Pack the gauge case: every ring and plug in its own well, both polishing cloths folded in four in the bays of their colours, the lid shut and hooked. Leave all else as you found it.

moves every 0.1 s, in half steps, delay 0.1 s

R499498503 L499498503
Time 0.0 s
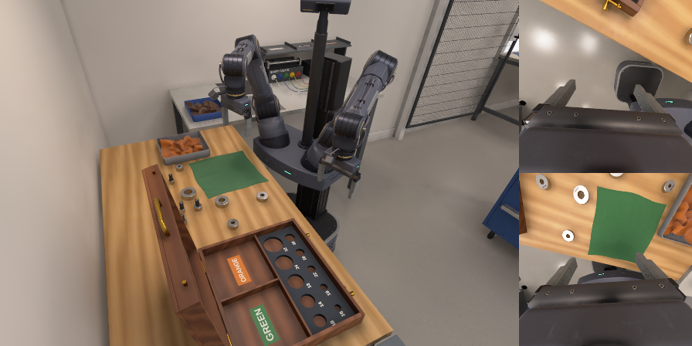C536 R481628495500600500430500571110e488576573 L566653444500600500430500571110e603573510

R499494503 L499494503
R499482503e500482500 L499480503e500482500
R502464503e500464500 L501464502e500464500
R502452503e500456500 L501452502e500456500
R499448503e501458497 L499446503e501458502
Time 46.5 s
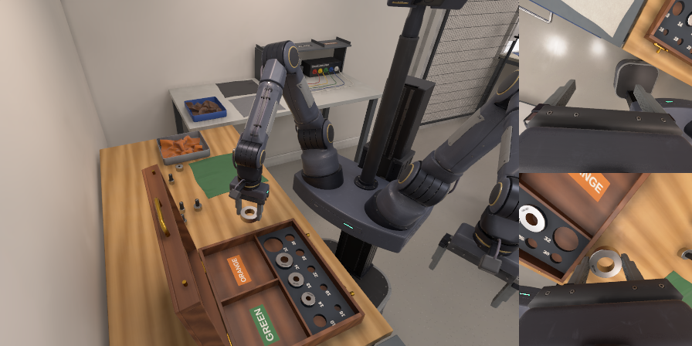C536 R497665421499600500406499535057e517559480 L610633342500600500430500571110e647553408

R574506444
R565518450
R542538469
R519554488
R504546500
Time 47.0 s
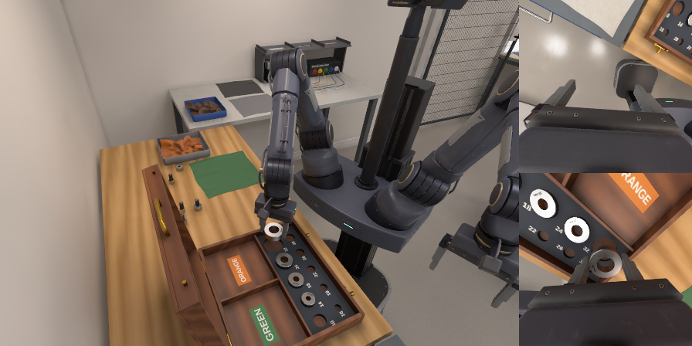C536 R515672407499600500406500535057e521563465 L610634342500600500430500571110e647553408

R499528503
R499510503
hold
hold
R499498503
hold
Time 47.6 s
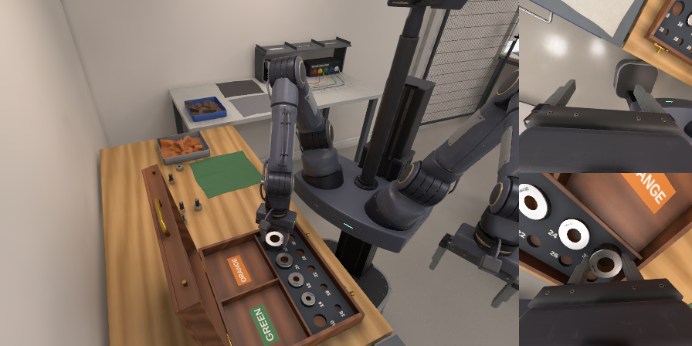C536 R515678407500600500406500535057e520564463 L610633342500600500430500571110e647553408

R498500504
hold
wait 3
R498498501
R497502499
R497504499
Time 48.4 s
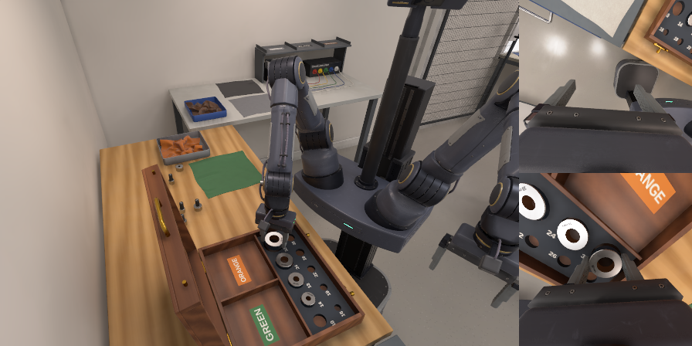C536 R514679407500600500406500535057e520565462 L610633342500600500430500571110e647553408

R499504503
R502504503
R501504502
R500504500
R500504500
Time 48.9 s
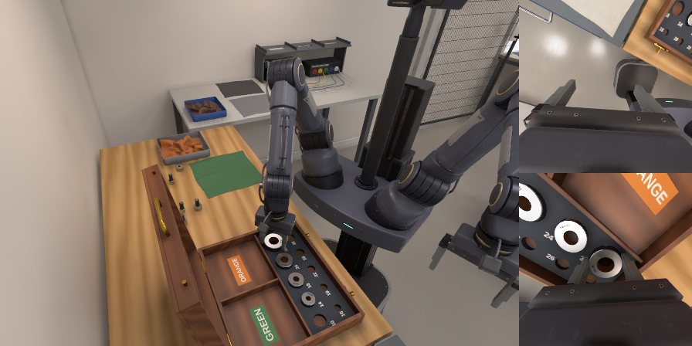C536 R514681406500600500406500535057e520566461 L610633342500600500430500571110e647553408

R501502502
R501504502
hold
R501498502
hold
hold
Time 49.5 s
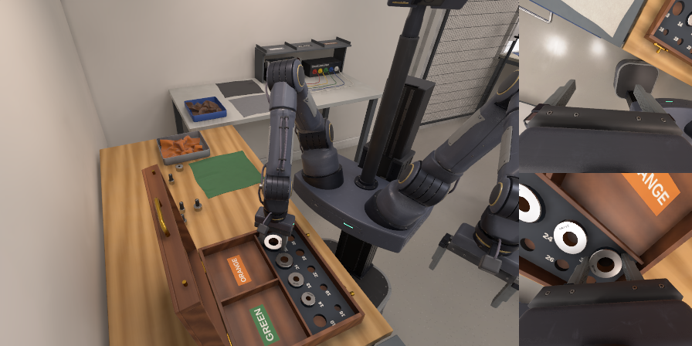C536 R514681406500600500406500535057e519566461 L610634342500600500430500571110e647553408

hold
hold
hold
R501500502500500500514
R501500502500500500509
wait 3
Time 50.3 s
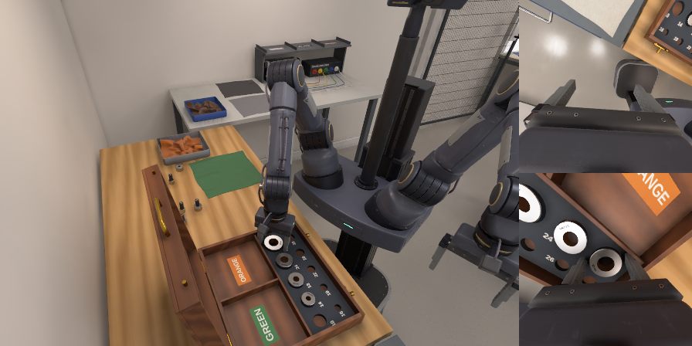C536 R514681406500600500406500535071e519566460 L610633342500600500430500571110e647553408

hold
hold
hold
R499484503
R499464503
R501442502
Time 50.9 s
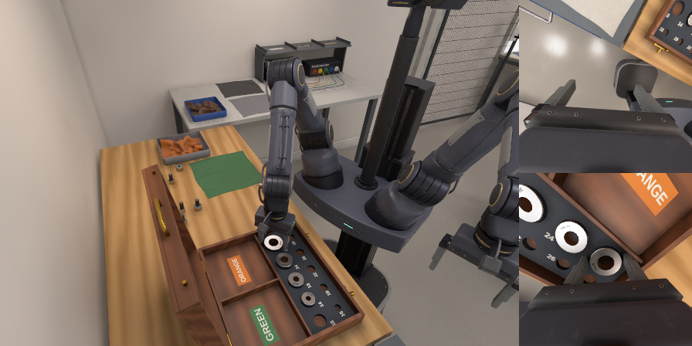C536 R514679406500600500406500535066e520566461 L610634342500600500430500571110e647553408

R497430507500498500503
R476430526500496500500
R455444549500494500500
R441468565500492500500
R435490574500492500494
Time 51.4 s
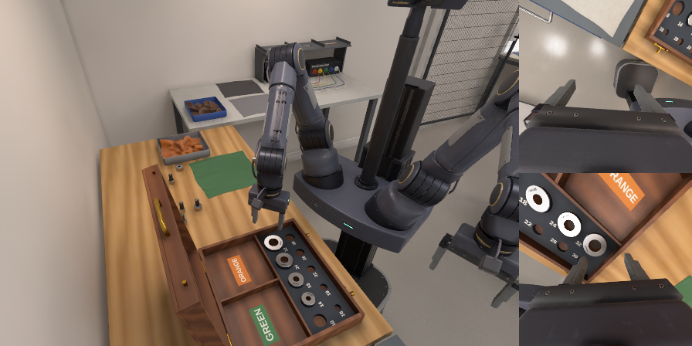C536 R508663413500600499405500532069e521559475 L610634342500600500430500571110e647553408

R430502577500492500500
R432502576500492500492
R432500576500492500500
R432500576501490502500
R432500576501490502500
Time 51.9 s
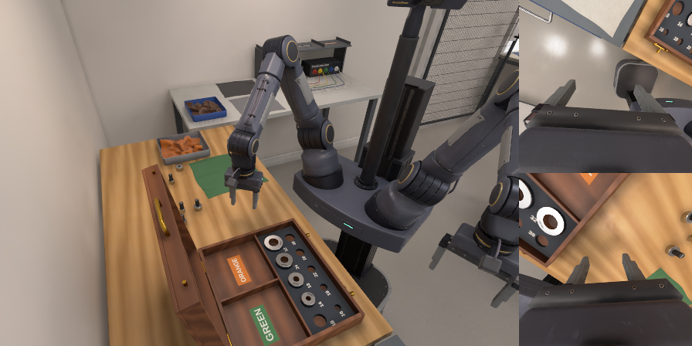C536 R489663434500600499403500524061e517558490 L610633342500600500430500571110e647553408

R432498573500492500500
R432498573500492500500
R432498576501492502500
R432498576501492502503
R433496575500492500496
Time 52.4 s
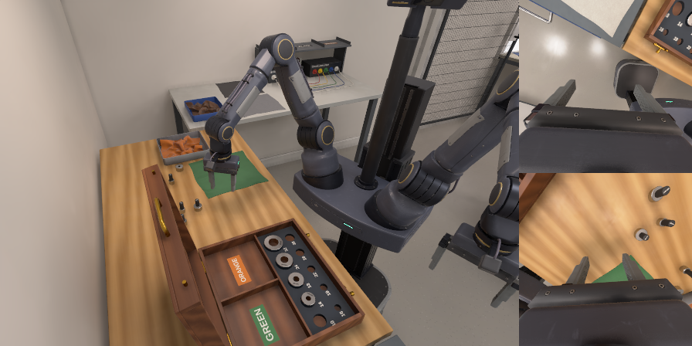C536 R468663456500600499401500514061e514559501 L609633342500600500430500571110e647553408

R433496575500492500500
R435498574501492502500
R433502577501490502500
R433502575500490500500
R437500572500492500500
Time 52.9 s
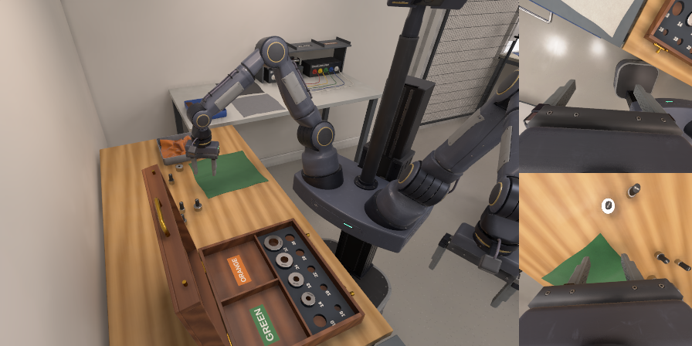C536 R451663475500600499400500507057e510561504 L609633342500600500430500571110e647553408

R436498575501492502497
R435498574501492502500
R435500574501492502500
R433500575501492502500
R434500572500492500500
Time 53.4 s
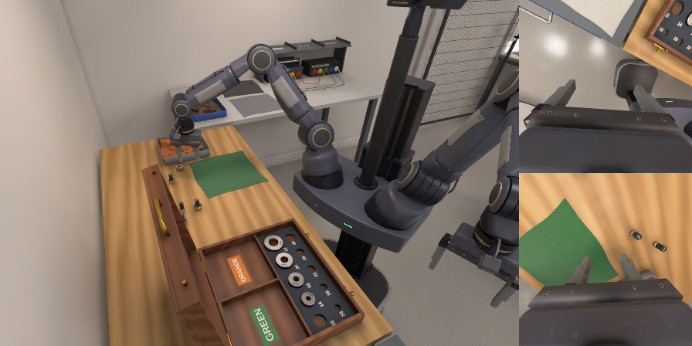C536 R432663496500600500400500499054e502567508 L609633342500600500430500571110e647553408

R435508569500492500500
R440522563501492502503
R462542540
R486556518501498502500
R497550507
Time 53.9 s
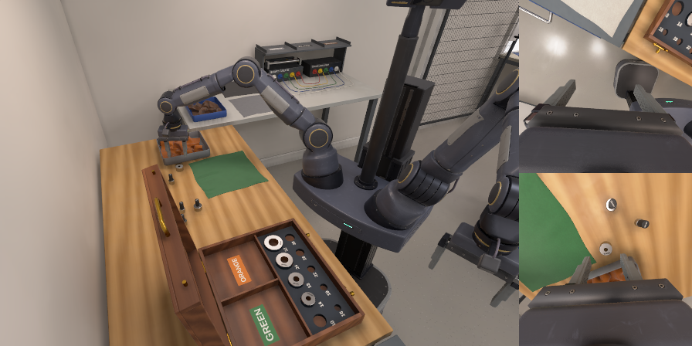C536 R417672511500600500400500492057e489581511 L609633343500600500430500571110e647553408

R503532501498500501495
R503512501
R503502501
hold
hold
hold
